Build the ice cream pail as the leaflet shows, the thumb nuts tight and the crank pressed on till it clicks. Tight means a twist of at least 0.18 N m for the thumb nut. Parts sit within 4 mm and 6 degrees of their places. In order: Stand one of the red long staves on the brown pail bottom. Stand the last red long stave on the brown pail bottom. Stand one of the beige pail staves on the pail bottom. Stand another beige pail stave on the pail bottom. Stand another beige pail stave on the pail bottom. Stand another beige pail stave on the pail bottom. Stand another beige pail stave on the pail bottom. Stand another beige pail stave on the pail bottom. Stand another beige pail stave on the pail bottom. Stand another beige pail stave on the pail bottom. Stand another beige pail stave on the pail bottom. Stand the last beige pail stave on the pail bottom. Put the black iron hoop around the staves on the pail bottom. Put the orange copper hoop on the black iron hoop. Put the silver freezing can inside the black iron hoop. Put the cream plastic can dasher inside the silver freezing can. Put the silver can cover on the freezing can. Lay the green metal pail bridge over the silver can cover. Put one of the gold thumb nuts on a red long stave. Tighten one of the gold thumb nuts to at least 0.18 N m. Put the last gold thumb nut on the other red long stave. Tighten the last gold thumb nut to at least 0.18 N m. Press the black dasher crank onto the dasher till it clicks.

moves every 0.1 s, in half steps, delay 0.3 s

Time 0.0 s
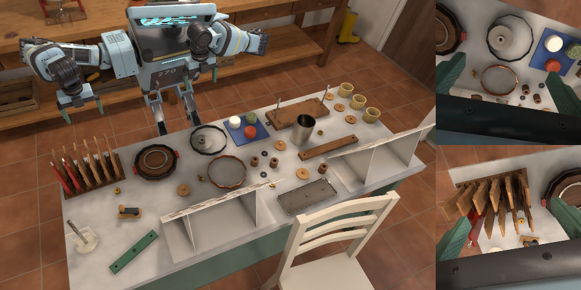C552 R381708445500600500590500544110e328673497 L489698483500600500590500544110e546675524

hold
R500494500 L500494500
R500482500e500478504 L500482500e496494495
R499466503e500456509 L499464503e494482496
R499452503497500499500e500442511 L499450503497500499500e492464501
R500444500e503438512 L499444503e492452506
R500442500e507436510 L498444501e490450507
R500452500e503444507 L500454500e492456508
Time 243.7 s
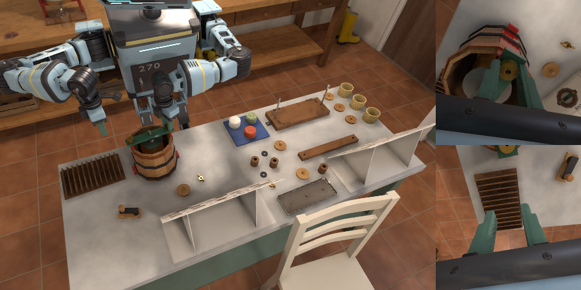C552 R404704425500600500549500413033e332665448 L457724449500600500577500436024e525671485

L500500500500502500500
L500500500500514500500
L500500500500530500500
L500500500500538500500
L500498500500538500500
L500498500500524500500
L500498500500510500500
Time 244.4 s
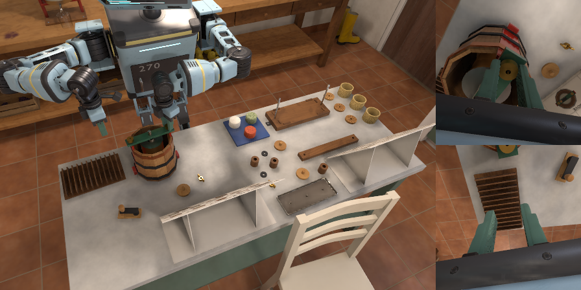C552 R404704425500600500549500413033e332665448 L457724449500600500571500430024e526671485

hold
hold
hold
hold
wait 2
L500496500500502500514
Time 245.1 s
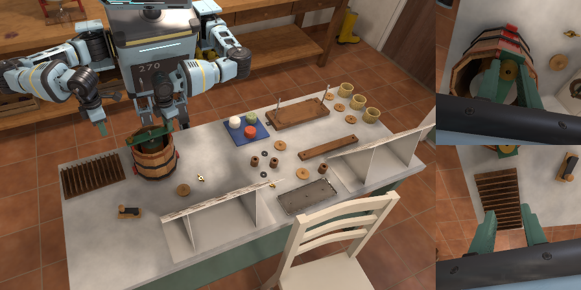C552 R404704425500600500549500413033e332665448 L457724449500600500558500419024e525671485

L500496500500502500510
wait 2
R504512489500502500505 L503488503500498500500
R512532473500508500500 L511464506500496500500
R522554455500514500500 L533450520500486500500
R531570441500520500500 L561454543500474500500
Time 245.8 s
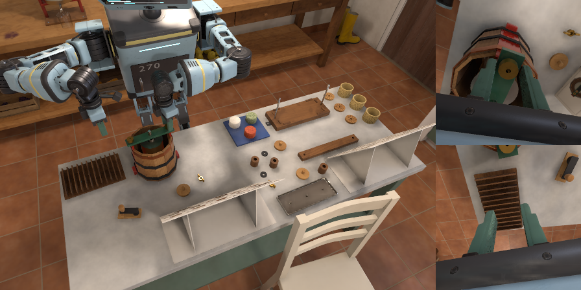C552 R404704425500600500549500413033e332665448 L457724449500600500557500418034e525671485

R537580431500522500500 L579460561500464500500e582472547
R540586428500522500500 L584460568500462500500e587470558
R539586429500522500500 L585460570500462500500
R539580429497524499500 L589462568502462499500
R537580429497524499500e563528475 L581470561502466499500
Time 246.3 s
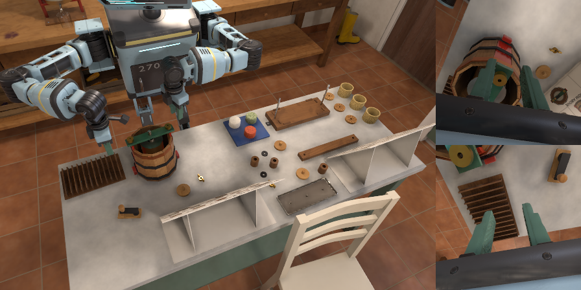C552 R410719412500600500537500407038e340670443 L469713457500600500571500430034e538665492

R539578430497522499500 L561480545502474499500
R540580432499522498500 L536490528502484499500
R539582430500522500500 L514496511
R533576440498520501500
R524560461497512499500
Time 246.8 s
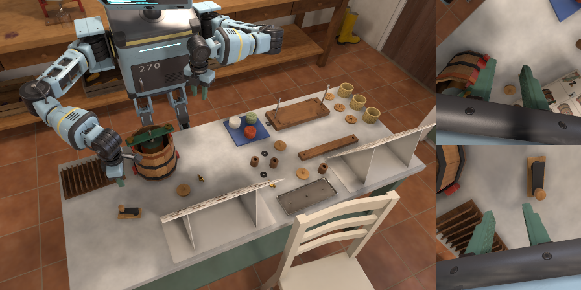C552 R420741393500600500516500401038e356678435 L490704474500600499589500455034e557661509

R513538479497506499500
hold
R501502497
hold
hold
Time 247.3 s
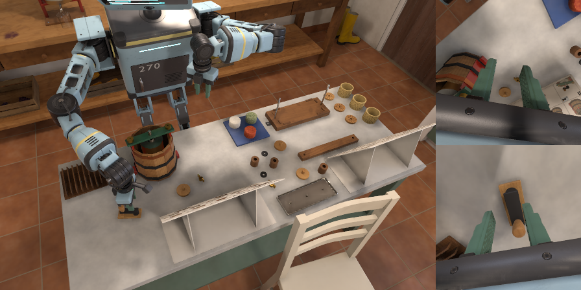C552 R428759380500600501502501400038e374688433 L491704475500600500591500457034e559660511

hold
hold
hold
L502502499
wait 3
R501522497500498500500
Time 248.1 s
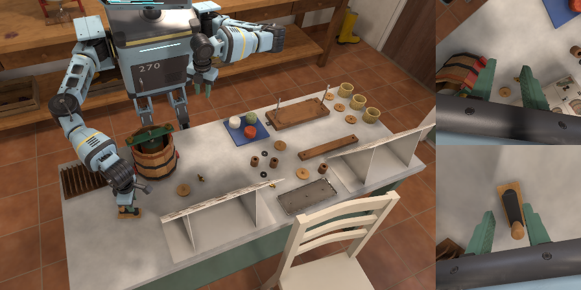C552 R428759380500600500502500400038e374688433 L492704475500600500590500457034e559661511

R503546497500496500500
R503558497e523524503
R502552495500498500500
R501542497
R497530499
R499512498
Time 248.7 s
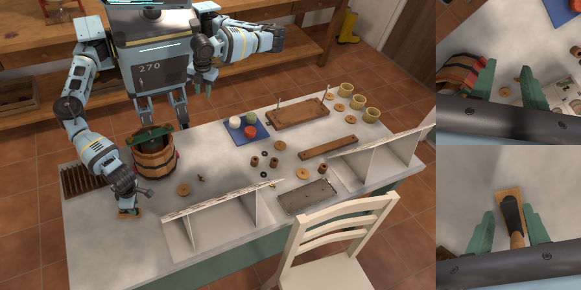C552 R428767379500600500504500400038e377692433 L492704475500600500591500457034e559661511

hold
R500500500
R498500501500500500462
hold
R500500500
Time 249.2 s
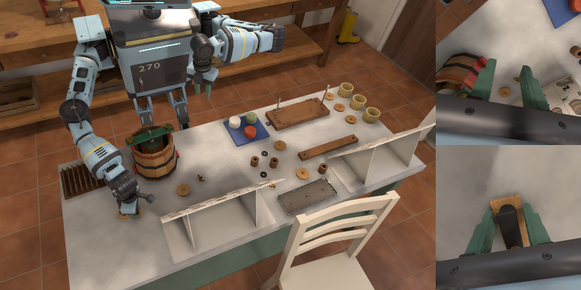C552 R428773379500600500504500400038e380696434 L492704475500600500590500457034e559661511

hold
R502496499
R501474497
R499444498
R500414504
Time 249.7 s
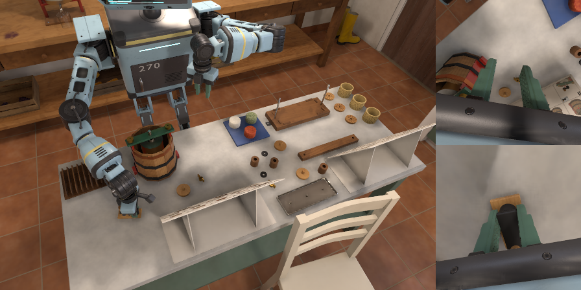C552 R428773379500600500504500400023e379696434 L492704475500600500590500457034e559661511

R504396518500496500500e466442493
R510396542500490500500e459440496
R514410566503486501500e455450502
R515420579503484501500e458458503
R513422579502484499500e460462504
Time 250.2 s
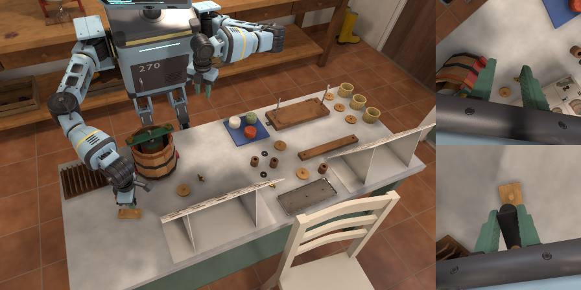C552 R429754381500600499506499400023e374687433 L492704475500600500590500457034e559661511

R511424585500482500500e466462506
R511426589500482500500e473464508
R513434595503482501500e481468506
R517440599503480501500e489472505
R520444600503480501500e497472503 L500500500
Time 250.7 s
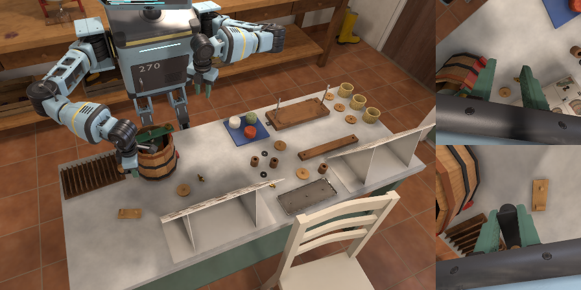C552 R432732402500600499522499402023e362675434 L492704475500600500590500457034e559661511

R520444596502480499500e503472503
R520460591503480501500e515478500
R519476583501482502500e517480499
R515488559500488500500
R508490534502494499500
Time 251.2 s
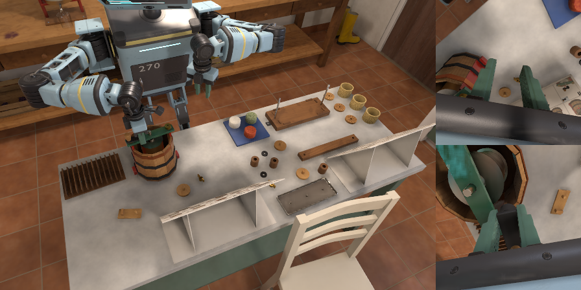C552 R437717428500600500539499408023e359667435 L492704475500600500590500457034e559661511

R503494516502496499500
hold
hold
hold
R502514499
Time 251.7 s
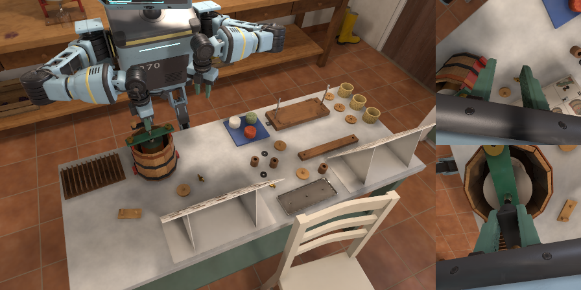C552 R439714440500600500547500412023e362664435 L492704475500600500590500457034e559661511

R503526501
R501528502
R500522500
R500520500
R501516502
hold
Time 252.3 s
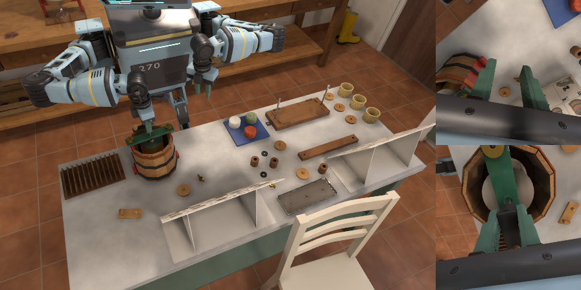C552 R440718440500600500547500412023e362666435 L492704475500600500590500457034e559661511

R500510500
hold
hold
R500500500
R501490502
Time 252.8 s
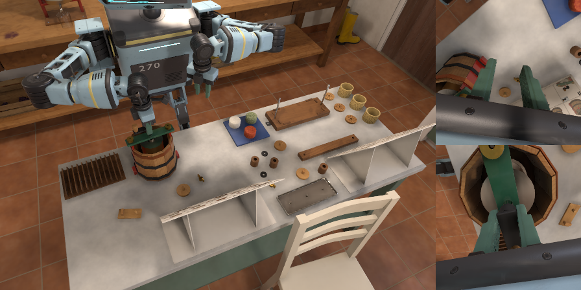C552 R440720440501600500547499411023e362667435 L492704475500600500590500457034e559660511

R501492502
R500498500
R500506500
R500506500
R500510500
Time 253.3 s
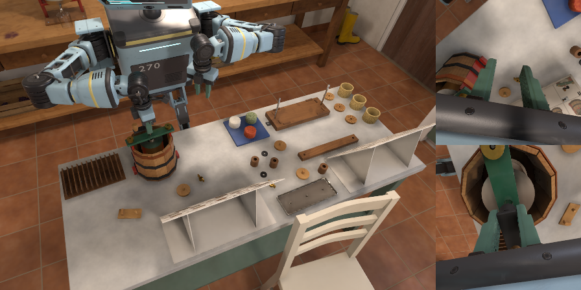C552 R440719440500600500547500412023e363667435 L492704475500600500590500457034e559661511

R500512500
hold
hold
hold
R500508500
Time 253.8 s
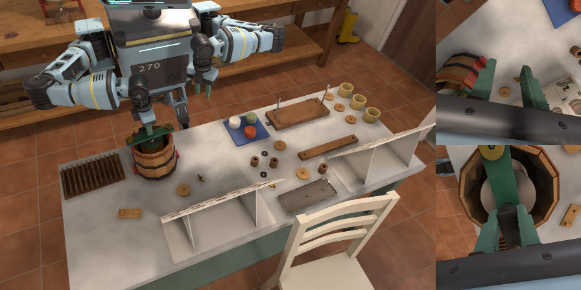C552 R440721440500600500547500412023e363668434 L492704475500600500590500457034e559660511

R500514500
R498518501
R498516501
hold
hold
hold
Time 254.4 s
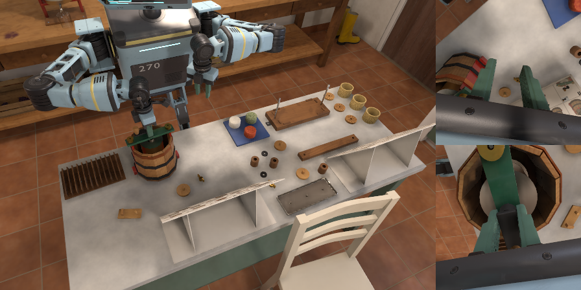C552 R440724440500600500547500412023e363669434 L492704475500600500590500457034e559660511

R500500500
hold
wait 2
R500500500500500500514
hold
hold
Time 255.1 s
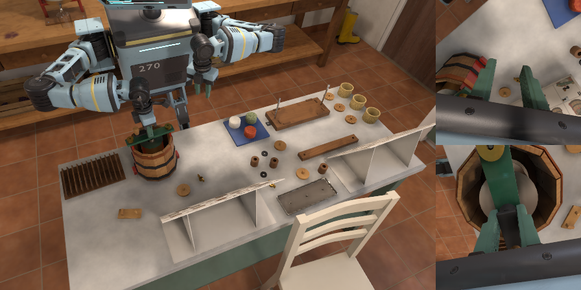C552 R440724440500600500547500411023e363670434 L492704475500600500590500457034e559661511

hold
hold
R500484500
R501462497
R500434489
R493414479
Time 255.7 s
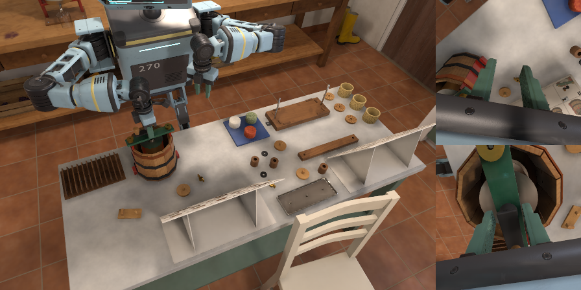C552 R440724440500600500547500411037e363670434 L492704475500600500590500457034e559660511

R483428451
R472462421
R463486405
R459492402e478502505 L499500498
R460492399e486498504
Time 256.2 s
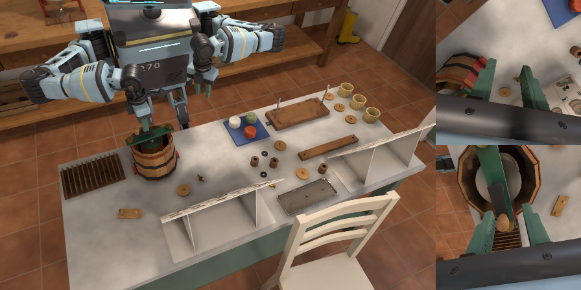C552 R438707432500600500547500412037e361663436 L492704475500600500590500457034e559660511

R461490401e498498501
R468494416e504502498
R481496436e510496498
R490502463e508498499
Re504500498
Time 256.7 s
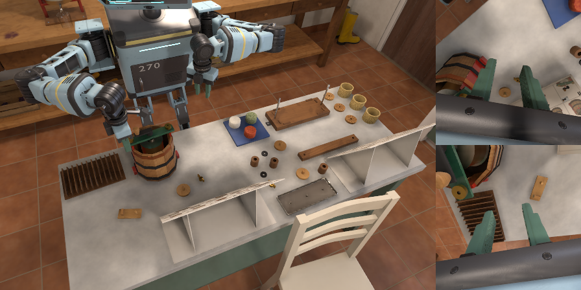C552 R427704406500600501547500411037e357663437 L492704475500600500590500457034e559660511

hold
hold
hold
R500500500
hold
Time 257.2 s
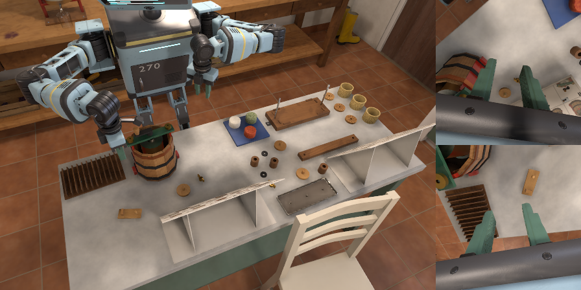C552 R425704399500600500547500412037e358664436 L492704475500600500591500457034e559661511

hold
hold
hold
hold
hold
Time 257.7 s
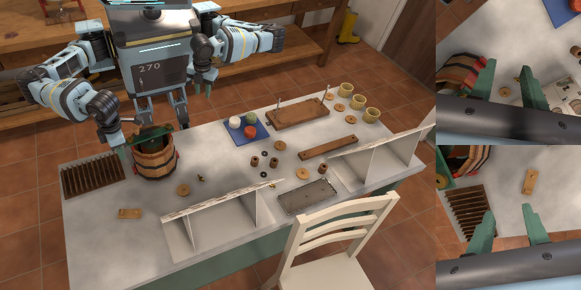C552 R425704399500600500547500411037e358663436 L492704475500600500590500457034e559661511

hold
hold
hold
hold
hold
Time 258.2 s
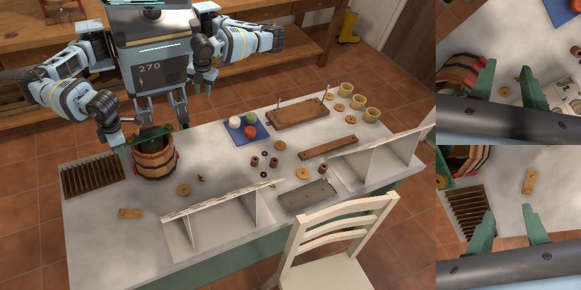C552 R425704399500600500547500411037e358663436 L492704475500600500590500457034e559661511

done
